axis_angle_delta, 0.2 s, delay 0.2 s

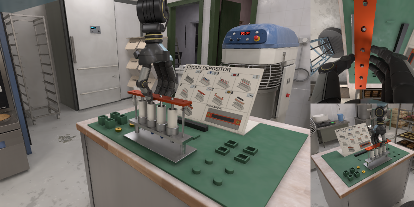R 543 136 1111, 2 -1 -100, 98 -19 3, 39, tips 0 -32 175, 30 30 178, 0 30 178, -30 30 178. Camera -15 -260 1277, 78 56 -28, 58 -82 -2

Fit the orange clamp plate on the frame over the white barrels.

position: 0.0 0.0 -0.3; rotation: 0.57 -0.80 0.16 0.1; gripper: 2.4; thumb: 0.0 1.8 -0.5; index: 0.0 -1.0 -0.2; middle: 0.0 -1.0 -0.2; ring: 0.0 -1.0 -0.2
